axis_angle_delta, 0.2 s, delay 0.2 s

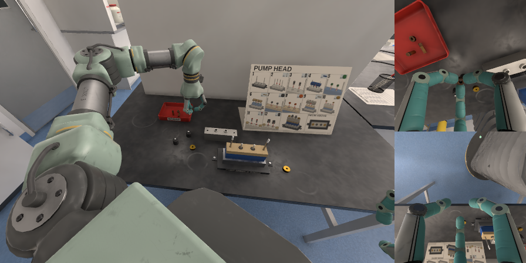R 326 -203 1032, 0 0 -100, 0 100 0, 41, tips 0 -29 146, 24 14 146, -24 14 146. L 498 383 923, -1 -1 -100, 63 -77 0, 11, tips 0 15 132, 12 -6 132, -12 -6 132. Base. Head 37 46. Camera 90 49 1333, 56 42 -72, 60 -80 0

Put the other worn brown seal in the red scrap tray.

right position: 0.0 0.0 0.0; gripper: 4.1; thumb: 0.0 0.0 0.0; index: 0.0 0.0 0.0; middle: 0.0 0.0 0.0
left position: 1.2 12.8 -3.6; rotation: 0.06 0.00 -1.00 6.8; gripper: 0.8; thumb: 0.0 -0.1 -0.1; index: -0.2 0.1 -0.1; middle: 0.2 0.1 -0.1
base: 0.0 0.0 0.0
head: -0.1 0.0
